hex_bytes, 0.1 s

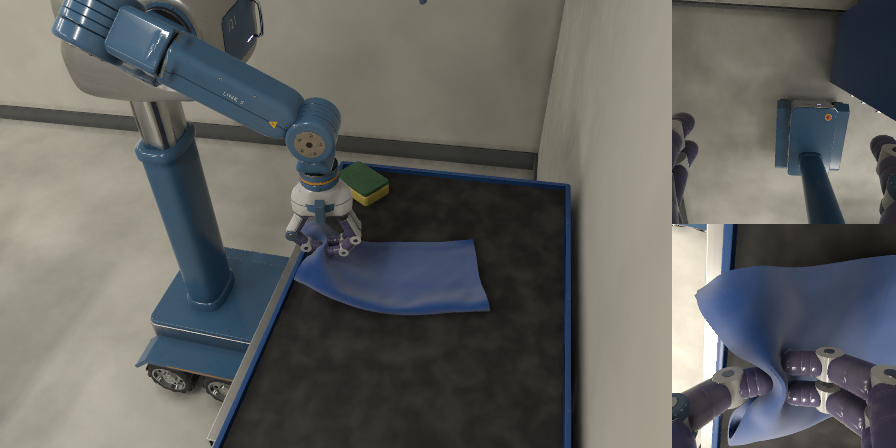R -72 696 703, -1 100 -1, 100 1 -4, 3, tips 0 -13 129, 12 6 129, -12 6 130. L 165 520 1351, 0 100 0, -27 0 -96, 126, tips 0 75 145, 12 -74 147, -12 -74 147. Camera 766, -6 67 74, 100 8 0

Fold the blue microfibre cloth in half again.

7FC7D775A8607FF80AFFF800800800800800800800800800800800800800800800000800800800800800800800800800
